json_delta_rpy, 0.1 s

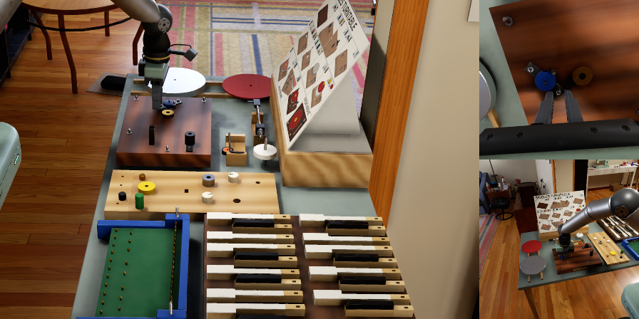R 430 421 825, -1 1 -100, -9 -100 -1, 18. Base. Camera 542 -1275 1673, 5 86 -51, 100 -4 5

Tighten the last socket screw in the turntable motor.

{"arm": {"position": {"x": 0.4, "y": -1.4, "z": -0.7}, "rotation": {"roll": 0.0, "pitch": 0.0, "yaw": 12.8}, "grip": 0.20}}
